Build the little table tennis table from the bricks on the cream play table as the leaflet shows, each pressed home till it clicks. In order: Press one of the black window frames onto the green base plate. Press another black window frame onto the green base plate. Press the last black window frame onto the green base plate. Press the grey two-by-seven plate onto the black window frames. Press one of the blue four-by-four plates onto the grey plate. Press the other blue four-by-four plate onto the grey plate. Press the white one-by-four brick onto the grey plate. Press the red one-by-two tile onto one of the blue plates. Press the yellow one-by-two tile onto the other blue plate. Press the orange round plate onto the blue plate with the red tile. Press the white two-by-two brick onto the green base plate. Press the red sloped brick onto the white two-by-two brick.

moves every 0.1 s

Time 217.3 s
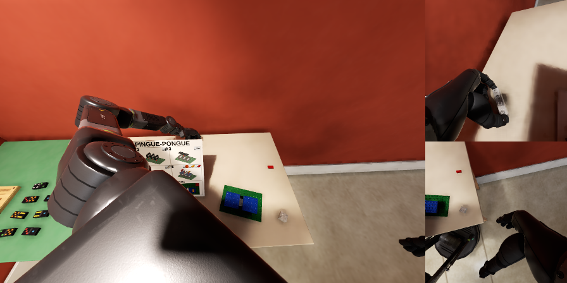C552 R618604242442578476548557567096t515488623i521606624m504606625r487607622l472604602e619556161 L473674379515596478426496432039t515492625i515420625m506456566r490460558l479460553e413573332 E540552

L500472500499500501500
L500466500499500501500
L500461500499500501500m500499499r499499499l500499499
L502458500499500501500
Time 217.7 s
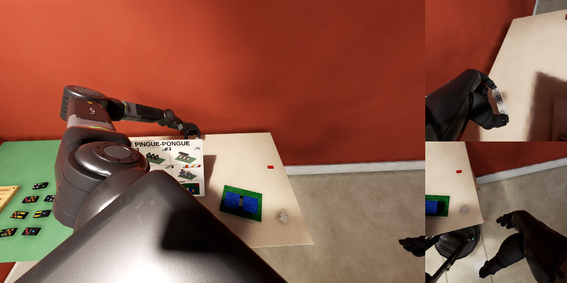C552 R618604242442578476548557567096t515488623i521606624m504606625r487607622l472604602e619556161 L473664380514596477426495432039t515492624i515420625m506456563r490459557l479459551e409563332 E540552

L503459499498500501500
L509464497r500498499
L519473495499499501500
L530481493
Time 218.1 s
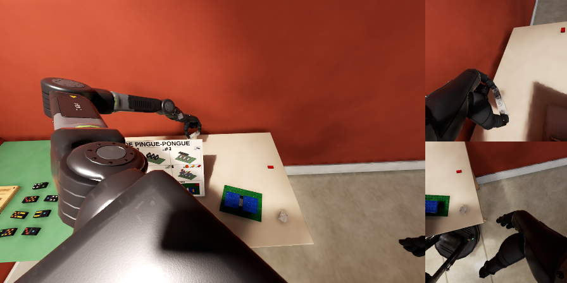C552 R618604242442578476548557567096t515488623i521606624m504606625r487607622l472604602e619556161 L477647379513596476427493432039t515492624i515420625m506455563r490457556l478458551e405557330 E540552

L537487491
L540490490499499500500
L542491491500498500500
L542490491500498500500
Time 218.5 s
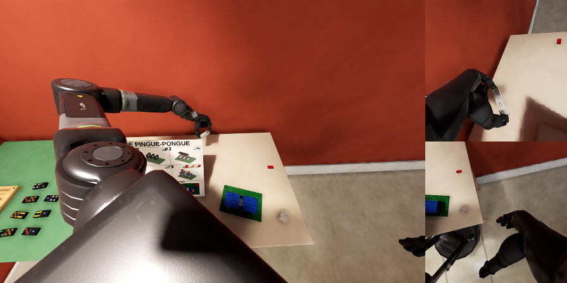C552 R618604242442578476548557567096t515488623i521606624m504606625r487607622l472604602e619556161 L492643375513596476428492431039t515492624i515420625m506455563r490457556l478458551e409560333 E540552

L541490490
L540490489500499500500
L540491490500498500500e522506514
L540491490
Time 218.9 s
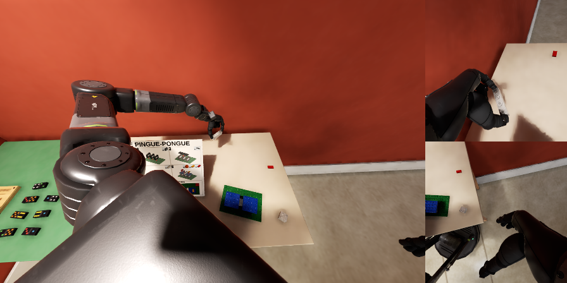C552 R618604242442578476548557567096t515488623i521606624m504606625r487607622l472604602e619556161 L508640371513596476429492430039t515492624i515420625m506455563r490457556l478458551e417563338 E540552

L539491490500498500500
L538492489
L538491488
L535492484501498499500
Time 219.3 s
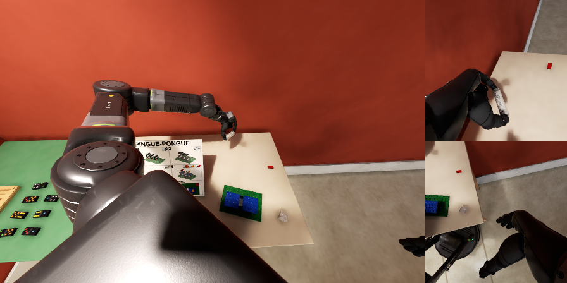C552 R618604242442578476548557567096t515488623i521606624m504606625r487607622l472604602e619556161 L524636367513596476431492428039t515492624i515420625m506455563r490457556l478458551e427566343 E540552

L530493477501496499500
L525495470501494500500
L522496467500494500500
L520497466500494499500
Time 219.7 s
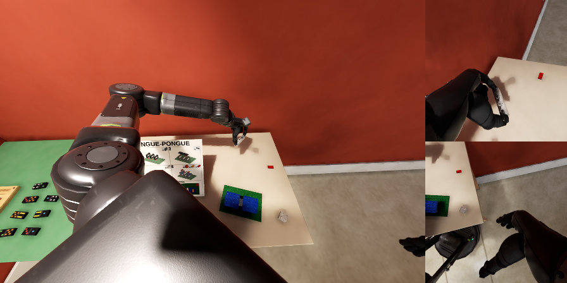C552 R618604242442578476548557567096t515488623i521606624m504606625r487607622l472604602e619556161 L535634356515596478436493424039t515492624i515420625m506455563r490457556l478458551e434570345 E540552

L520497465500494499500e521509504
L520497466501494500500
L520497469501495500500
L517498473500496500500
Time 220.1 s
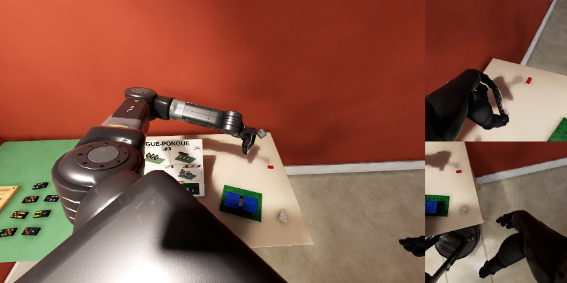C552 R618604242442578476548557567096t515488623i521606624m504606625r487607622l472604602e619556161 L543633343518596480442494419039t515492624i515420625m506455563r490457556l478458551e443574346 E540552

L512498480500497500500
L507498487500498500500
L502499494
hold
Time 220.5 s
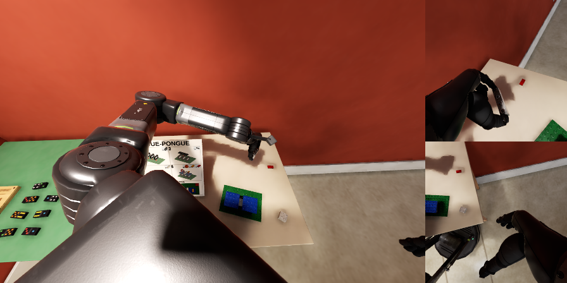C552 R618604242442578476548557567096t515488623i521606624m504606625r487607622l472604602e619556161 L547633337518596481445494417039t515492624i515420625m506455563r490457556l478458551e448577347 E540552

hold
hold
Lt504466494
hold
L498500501
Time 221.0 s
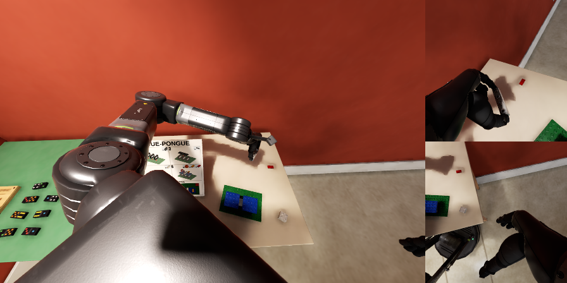C552 R618604242442578476548557567096t515488623i521606624m504606625r487607622l472604602e619556161 L547633337518596481445494417039t516492624i515420625m506455563r490457556l478458551e448577347 E540552

hold
hold
hold
Lt501466494 B501497505
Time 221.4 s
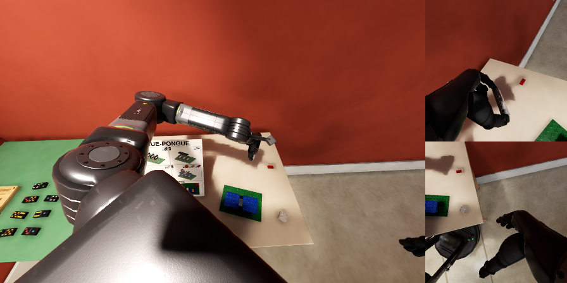C552 R618604242442578476548557567096t515488623i521606624m504606625r487607622l472604602e619556161 L547633337518596481445494417039t517492624i515420625m506455563r490457556l478458551e448577347 E540552

B502487518
B505474537
B507464551
B509460558
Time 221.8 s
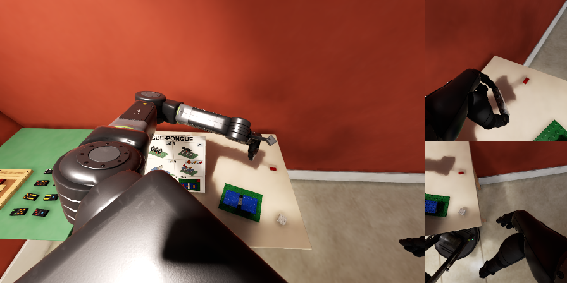C552 R619603242442578476548556567096t515488623i521606624m504606625r487607622l472604602e621556160 L548633337519596480445494417039t516492624i515420625m506455563r490457556l478458551e450577346 E540552

B509461556
B507467547
L496500503 B504479531
hold
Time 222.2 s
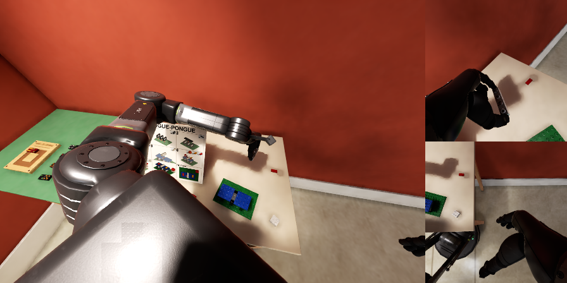C552 R617605243442577476548557567096t515488623i521606624m504606625r487607622l472604602e616556163 L546633338518597481445494417039t516492624i515420625m506455563r490457556l478458551e445577348 E540552

hold
hold
hold
hold
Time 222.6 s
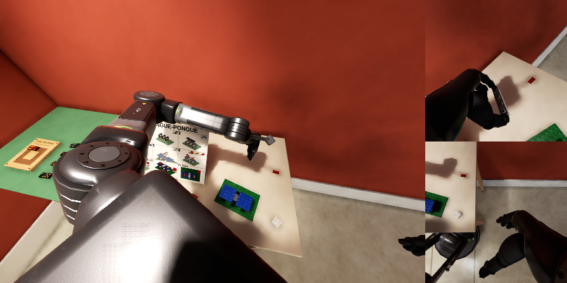C552 R618603242442578476548557567096t515488623i521606624m504606625r487607622l472604602e620556160 L547633337519596480445494417039t516492624i515420625m506455563r490457556l478458551e449577346 E540552

Lt500466494
hold
hold
hold
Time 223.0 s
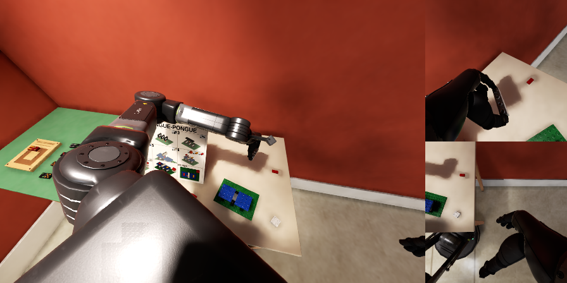C552 R618604242442578476548557567096t515488623i521606624m504606625r487607622l472604602e618556161 L547633337518596481445494417039t514492624i515420625m506455563r490457556l478458551e447577347 E540552

hold
hold
L497501495
L493504489500499500500
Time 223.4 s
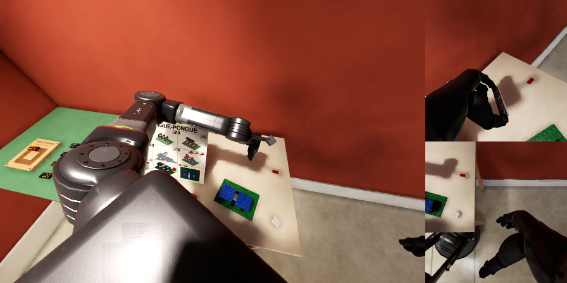C552 R618604242442578476548557567096t515488623i521606624m504606625r487607622l472604602e619556161 L547633337518596481445494417039t514492624i515420625m506455563r490457556l478458551e448577346 E540552

L488508481500498499500
L485511476501497499500
L482513471501497499500t503466494
L482514469501497499500
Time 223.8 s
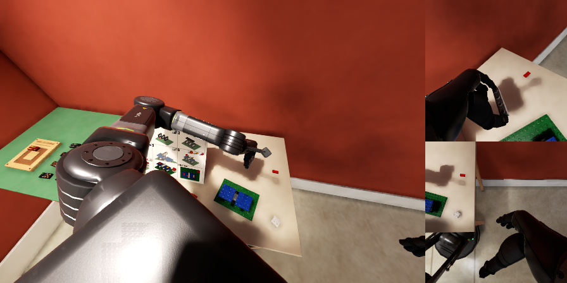C552 R618604242442578476548557567096t515488623i521606624m504606625r487607622l472604602e619556161 L541638328520596482448495415039t514492624i515420625m506455563r490457556l478458551e445582344 E540552

L481514468501497499500e496514493
L481515467501497499500
L482514468500497499500
L482514468500497500500
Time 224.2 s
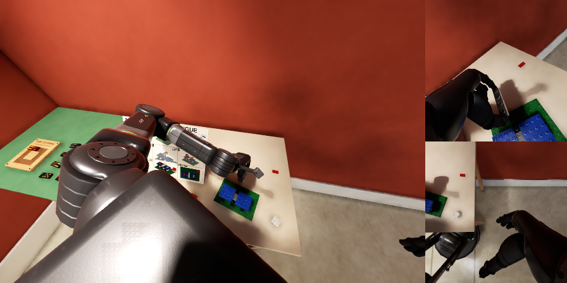C552 R618604242442578476548557567096t515488623i521606624m504606625r487607622l472604602e619556161 L535643316522596484451497413039t514492624i515420625m506455563r490457556l478458551e443588341 E540552

L482515469501497500500
L483517470501497499500
L486521477e499517488
L490524483e499513491
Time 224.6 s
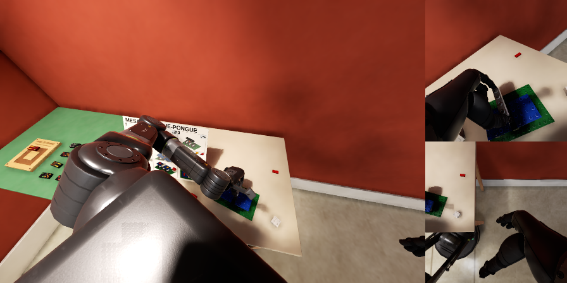C552 R618604242442578476548557567096t515488623i521606624m504606625r487607622l472604602e619556161 L528649304523596486455498411039t514492624i515420625m506455563r490457556l478458551e443597336 E540552

L494522489e500509493
L495517493
L497509497
hold
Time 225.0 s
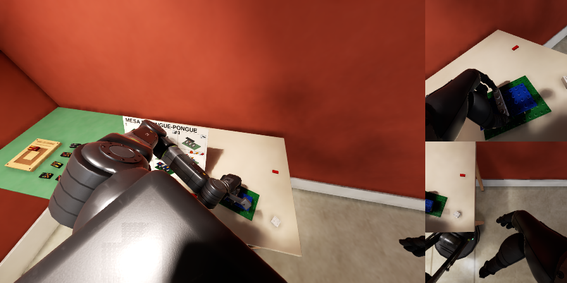C552 R618604242442578476548557567096t515488623i521606624m504606625r487607622l472604602e619556161 L526658300523596486455498411039t514492624i515420625m506455563r490457556l478458551e442600333 E540552

L500499500t504466494
hold
hold
hold
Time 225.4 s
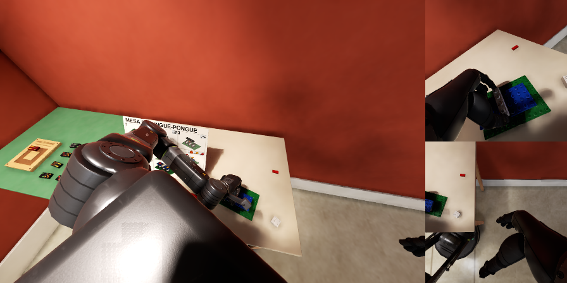C552 R618604242442578476548557567096t515488623i521606624m504606625r487607622l472604602e619556161 L526658300523596486455498411039t515492624i515420625m506455563r490457556l478458551e442600333 E540552

hold
hold
hold
L500499501
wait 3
L499501500
L499502500
L499503500500500501500
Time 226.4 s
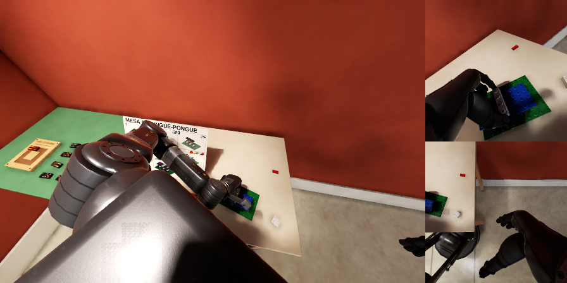C552 R618604242442578476548557567096t515488623i521606624m504606625r487607622l472604602e619556161 L526658300523596486455498411039t516492624i515420625m506455563r490457556l478458551e443600333 E540552

L500504500
L500505501501501502500
L499505501
L498504501
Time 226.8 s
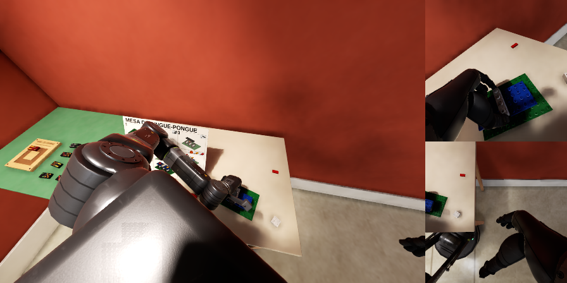C552 R618604242442578476548557567096t515488623i521606624m504606625r487607622l472604602e619556161 L526660300521597487454498411039t516492624i515420625m506455563r490457556l478458551e443601333 E540552

L498503501
hold
Lt501466494
hold
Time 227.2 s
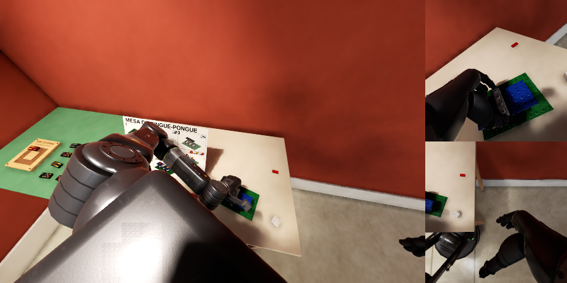C552 R618604242442578476548557567096t515488623i521606624m504606625r487607622l472604602e619556161 L526661300521597487454498411039t515492624i515420625m506455563r490457556l478458551e443601333 E540552

hold
L500500500
hold
L500500499
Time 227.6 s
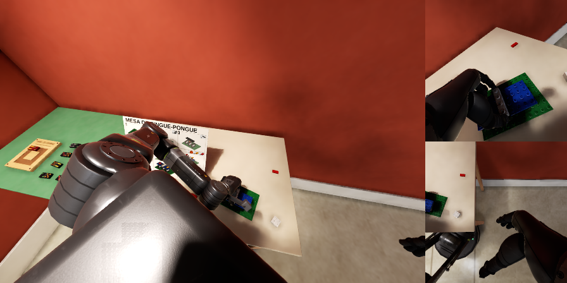C552 R618604242442578476548557567096t515488623i521606624m504606625r487607622l472604602e619556161 L526661300521597487454498411039t515492624i515420625m506455563r490457556l478458551e443601333 E540552

L499500500
L499501500
hold
L500501500
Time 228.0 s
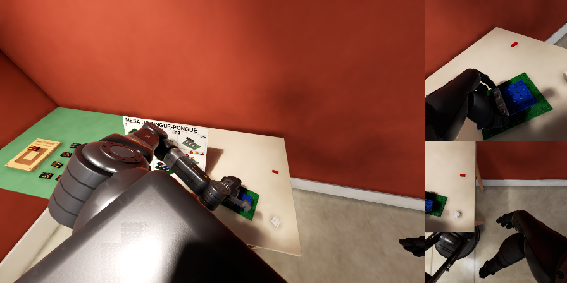C552 R618604242442578476548557567096t515488623i521606624m504606625r487607622l472604602e619556161 L526662300521597487454498411039t515492624i515420625m506455563r490457556l478458551e443601332 E540552

hold
hold
L499501501
hold
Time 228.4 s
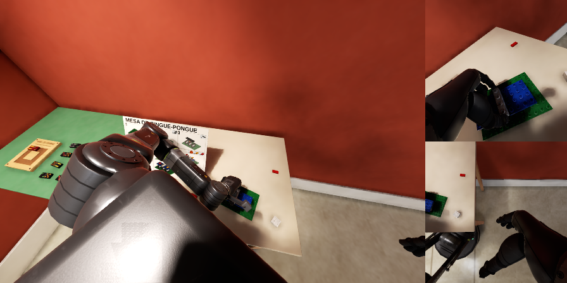C552 R618604242442578476548557567096t515488623i521606624m504606625r487607622l472604602e619556161 L526662300521597487454498411039t515492624i515420625m506455563r490457556l478458551e443601332 E540552

hold
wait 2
L500502500
L500505500
L499507500
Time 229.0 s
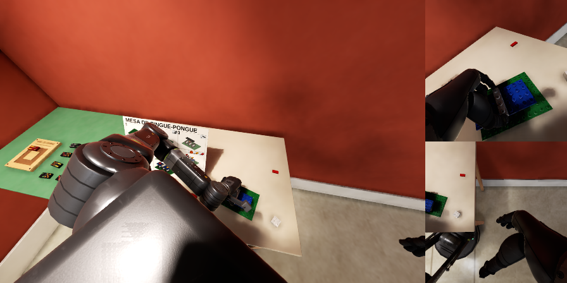C552 R618604242442578476548557567096t515488623i521606624m504606625r487607622l472604602e619556161 L526662300521597487454498411039t515492624i515420625m506455563r490457556l478458551e443602332 E540552

L499507501
L499506500
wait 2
L500506500
hold
L499507500
hold
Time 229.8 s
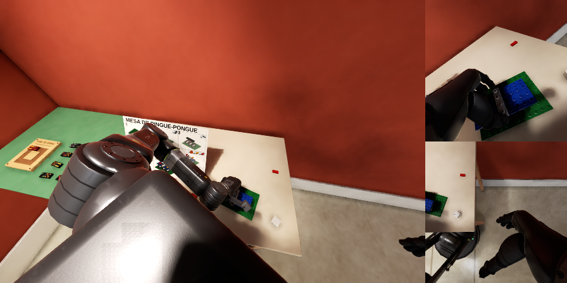C552 R618604242442578476548557567096t515488623i521606624m504606625r487607622l472604602e619556161 L526663300522597487454498411039t514492624i515420625m506455563r490457556l478458551e443602332 E540552

L499506500
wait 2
L500501500t502482499i502517498
L500502500t500499500i500500501
L500503500t500501500i500499500
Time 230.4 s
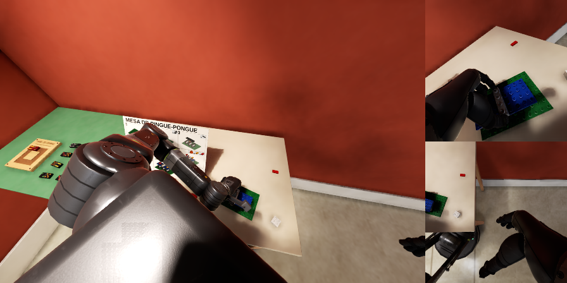C552 R618604242442578476548557567096t515488623i521606624m504606625r487607622l472604602e619556161 L526663300521597487454498411041t515493624i515419625m506455563r490457556l478458551e443602332 E540552

Lt500501500i500499500
Lt500502500i500499500
Lt500502500i500498500
Lt500506500i500491500m500501504r500502504l500501503
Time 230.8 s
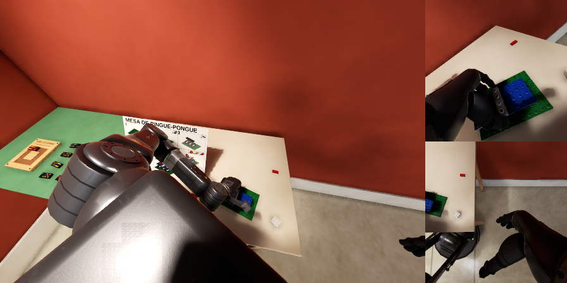C552 R618604242442578476548557567096t515488623i521606624m504606625r487607622l472604602e619556161 L526664300521597487454498411045t515496624i515417626m506455563r490457556l478458551e443602332 E540552

Lt500508500i500488500m500502507
Lt500505500m500501508r500502507l501502506
Lm500500506r500500504l500501503
Lm500499504r500500504
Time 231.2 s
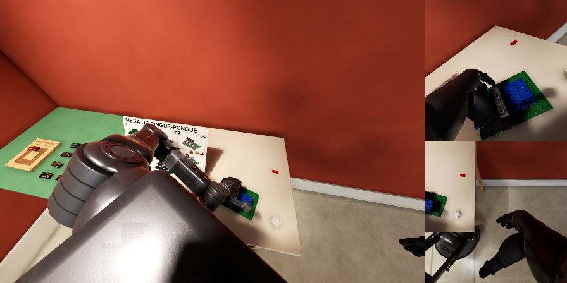C552 R618604242442578476548557567096t515488623i521606624m504606625r487607622l472604602e619556161 L526664300521597487454498411056t515502624i515405626m506457572r490459563l478460556e443602332 E540552

Lm500500503l500500502
Lm500500502r500500502
L499496500r500500502
L499489500l501500502
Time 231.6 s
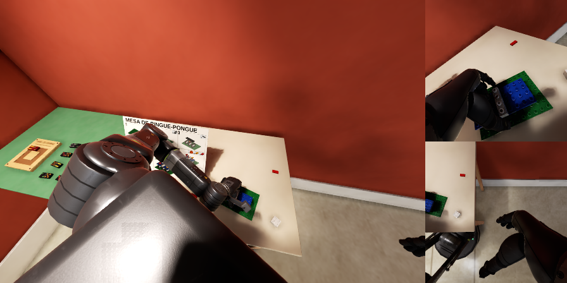C552 R618604242442578476548557567096t515488623i521606624m504606625r487607622l472604602e619556161 L526663299521597487454498411056t515502624i515405626m506457574r490459565l478460558e443602332 E540552

L501480501500500501500r500501501
L504472503
L511469505502499502500e518495508
L519473508504498505500
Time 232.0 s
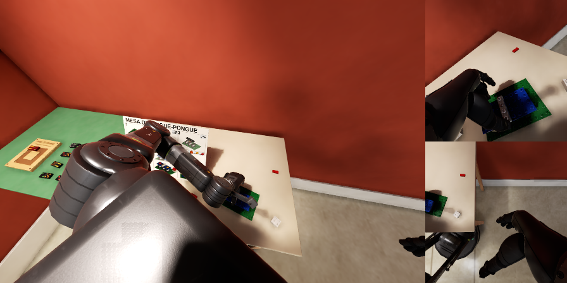C552 R618604242442578476548557567096t515488623i521606624m504606625r487607622l472604602e619556161 L529653301519597489455499411056t515502624i515405626m506457574r490460566l479460559e446600334 E540552

L523479510504497506500
L520486509504497506500
L513491507503498504500
hold
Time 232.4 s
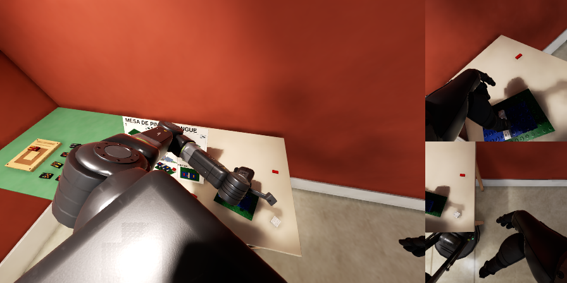C552 R618604242442578476548557567096t515488623i521606624m504606625r487607622l472604602e618556161 L536647304512599494458500409056t515502624i515405626m506457574r490460566l479460559e458601335 E540552

hold
hold
L499499500
hold
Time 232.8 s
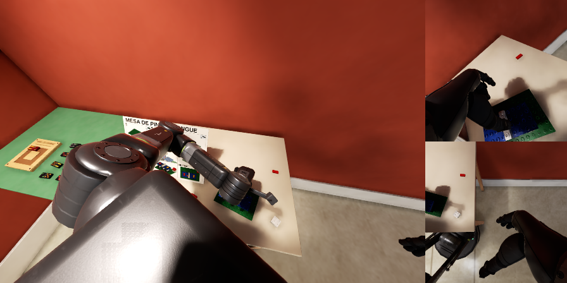C552 R618604242442578476548557567096t515488623i521606624m504606625r487607622l472604602e619556161 L536647304512599494458500409056t515502624i515405626m506457574r490460566l479460559e459601335 E540552

Lt500501500i500498500
Lt500504500i500495499
Lt500507500i500492499
Lt500508499i500492498
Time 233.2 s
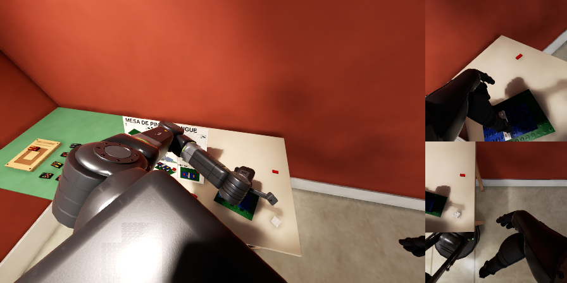C552 R618604242442578476548557567096t515488623i521606624m504606625r487607622l472604602e619556161 L536647304512599494458500409066t514508624i515397625m506457574r490460566l479460559e459601335 E540552

hold
hold
hold
hold
L503501503t500498501i500502501
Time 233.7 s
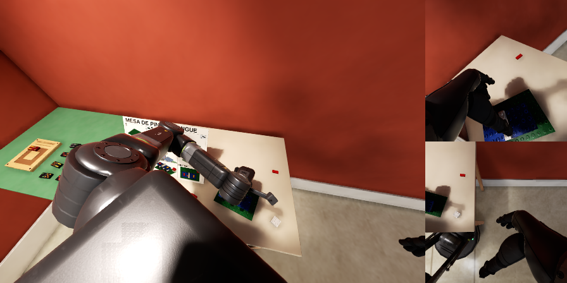C552 R618604242442578476548557567096t515488623i521606624m504606625r487607622l472604602e619556161 L536647304512599494458500409069t515512623i515399625m506457574r490460566l479460559e459601335 E540552

L507503507500499501500t500493501i500507500
L512504510t500488501i500510500
L516505512501498501500t500487501i500510496e515499501
L520506513501498501500i500510488e518499501
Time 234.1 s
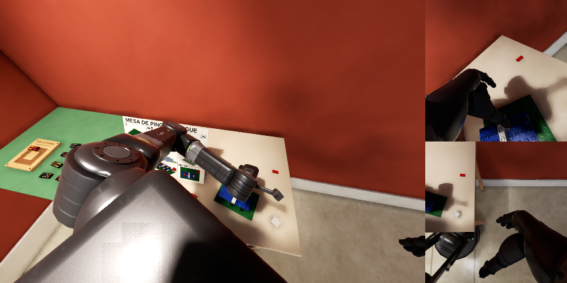C552 R618604242442578476548557567096t515488623i521606624m504606625r487607622l472604602e619556161 L542649308511599495460500408048t515498627i515412623m506457574r490460566l479460559e462601335 E540552

L522506514502497502500i501512483e520500499
L523507514501497502500t500499497i501510487e519500498
L523507516501497502500t501495493i502510494
L523508516501498501500t501490485i501510498
